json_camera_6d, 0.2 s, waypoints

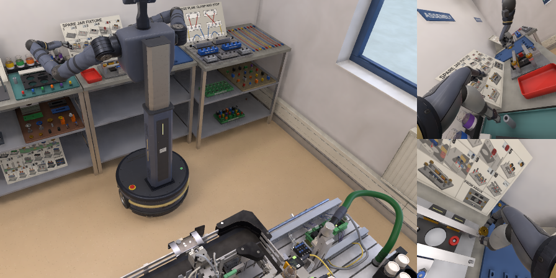R -566 -621 2384, -7 75 66, -41 -62 67, 11, tips 15 29 124, 15 65 126, 6 45 63, -10 43 56, -22 42 51. L -939 -554 2217, 26 42 87, -60 78 -20, 96, tips 15 12 123, 21 -106 124, 4 -106 125, -13 -107 122, -28 -104 102. Base. Camera 1247, 8 -75 -65
{"right": {"position": [-0.566, -0.621, 2.384], "rotation": [-0.911, 0.216, -0.351, -0.405, -0.624, 0.668], "gripper": 0.011, "thumb": [0.015, 0.029, 0.124], "index": [0.015, 0.065, 0.126], "middle": [0.006, 0.045, 0.063], "ring": [-0.010, 0.043, 0.056], "little": [-0.022, 0.042, 0.051]}, "left": {"position": [-0.939, -0.554, 2.217], "rotation": [0.758, 0.471, -0.451, -0.599, 0.776, -0.198], "gripper": 0.096, "thumb": [0.015, 0.012, 0.123], "index": [0.021, -0.106, 0.124], "middle": [0.004, -0.106, 0.125], "ring": [-0.013, -0.107, 0.122], "little": [-0.028, -0.104, 0.102]}, "base": [0.000, 0.000, 0.000]}

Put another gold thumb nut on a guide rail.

{"right": {"position": [-0.565, -0.617, 2.387], "rotation": [-0.911, 0.216, -0.353, -0.406, -0.624, 0.667], "gripper": 0.000, "thumb": [0.016, 0.037, 0.122], "index": [0.017, 0.056, 0.123], "middle": [0.006, 0.045, 0.063], "ring": [-0.010, 0.043, 0.056], "little": [-0.021, 0.042, 0.051]}, "left": {"position": [-0.938, -0.555, 2.217], "rotation": [0.758, 0.471, -0.451, -0.600, 0.776, -0.197], "gripper": 0.096, "thumb": [0.015, 0.012, 0.123], "index": [0.021, -0.106, 0.124], "middle": [0.004, -0.106, 0.125], "ring": [-0.013, -0.107, 0.122], "little": [-0.028, -0.104, 0.102]}, "base": [0.000, 0.000, 0.000]}
